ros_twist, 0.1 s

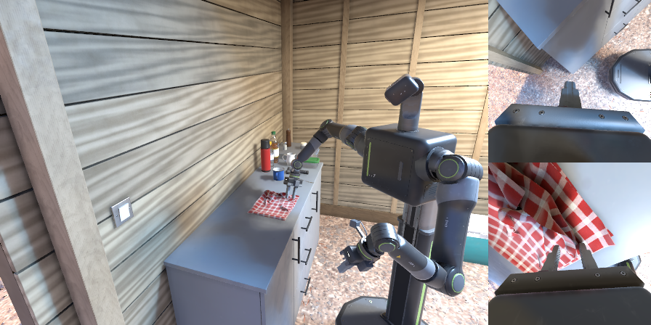R 248 -587 30, 31 15 -94, -95 -3 -32, 38. L 497 175 160, 25 -49 -83, -96 1 -29, 0. Camera 1047 769 830, -33 -88 -34, -93 37 -6

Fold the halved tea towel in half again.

right_twist: {linear: {x: 0.000, y: 0.000, z: 0.000}, angular: {x: 0.00, y: 0.00, z: 0.00}}
right_gripper: {position: 0.006}
left_twist: {linear: {x: 0.000, y: 0.000, z: 0.000}, angular: {x: 0.00, y: 0.00, z: 0.00}}
left_gripper: {position: 0.000}
